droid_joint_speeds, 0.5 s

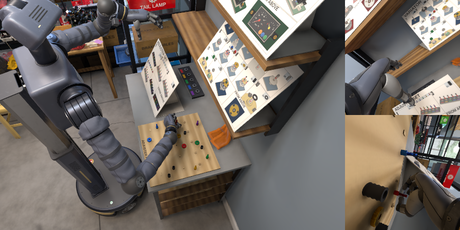R joints 3 46 -33 96 105 -24 -141, 497 -199 33, 83 15 -54, -17 99 1, 11, tips 17 28 107, 17 66 108, 6 43 74, -10 40 66, -21 39 60. L joints 73 25 -41 125 42 -100 47, 511 45 492, 38 -15 -91, -85 34 -41, 96, tips 15 12 123, 21 -106 124, 4 -106 125, -13 -107 122, -28 -104 102. Torso joints 790. Base. Camera 74 -769 1082, 33 48 -81, 82 -57 -1

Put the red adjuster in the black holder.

[0.16, 0.40, -0.18, 0.39, -0.32, 0.18, 0.77, 0.88, 0.000, 0.000, 0.000, 0.000, 0.000, 0.000, 0.000, 0.000, 0.000, 0.000, 0.000, 0.000, 0.000, 0.000, 0.000, 0.00, 0.00, 0.00, 0.00, 0.00, 0.00, 0.00, 0.00, 0.000, 0.000, 0.000, 0.000, 0.000, 0.000, 0.000, 0.000, 0.000, 0.000, 0.000, 0.000, 0.000, 0.000, 0.000, 0.000, 0.000, 0.000, 0.000]
